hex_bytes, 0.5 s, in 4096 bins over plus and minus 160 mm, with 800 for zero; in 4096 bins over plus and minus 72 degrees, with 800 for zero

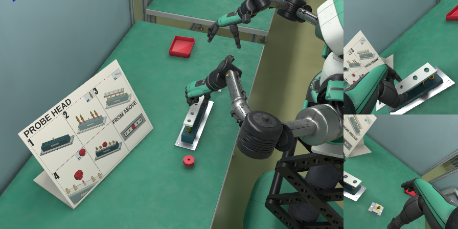R 206 815 1194, 0 100 0, -92 0 40, 96, tips 15 -12 123, 21 106 124, 4 106 125, -13 107 122, -28 104 102. L 92 935 970, 0 100 0, 94 0 -33, 17, tips 15 -25 124, 15 -68 125, 7 -45 63, -10 -43 56, -22 -42 51. Base. Camera 1036, 0 71 70, 100 0 0

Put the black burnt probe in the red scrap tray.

8008008008008008000008008008008008008008008008008008008008008008007F98057ED800800800FC7800800800800800800800800800800800800800800800800800800
